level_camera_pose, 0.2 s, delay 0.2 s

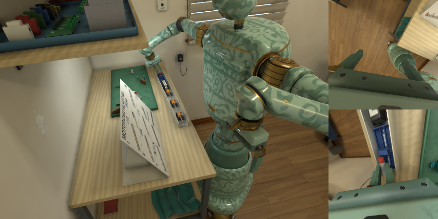R -75 680 1342, 40 91 10, -88 41 -22, 13. L 199 487 396, 0 100 -1, -37 1 93, 110. Base. Camera 735, -4 61 79, 100 6 0
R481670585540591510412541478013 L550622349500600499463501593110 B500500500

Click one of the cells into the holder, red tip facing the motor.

R482673586540591510412541478000
